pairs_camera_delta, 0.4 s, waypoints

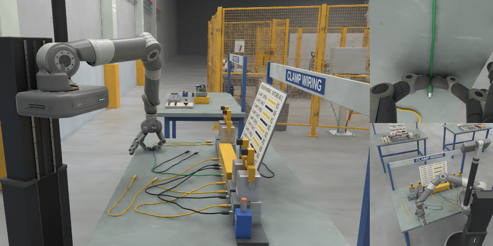R -179 147 1846, -1 98 22, -98 4 -22, 1, tips 0 -14 158, 30 111 168, 0 10 160, -30 111 168. Base. Camera 1409, 0 -97 -22

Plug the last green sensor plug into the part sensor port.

position x=+1 y=-28 z=-12 grip=-1 thumb thumb_x=+0 thumb_y=+3 thumb_z=-1 index index_x=+0 index_y=-8 index_z=+4 middle middle_x=+0 middle_y=-5 middle_z=-2 ring ring_x=+0 ring_y=-8 ring_z=+4 | base forward=+0 left=+0 turn_left=+0.0
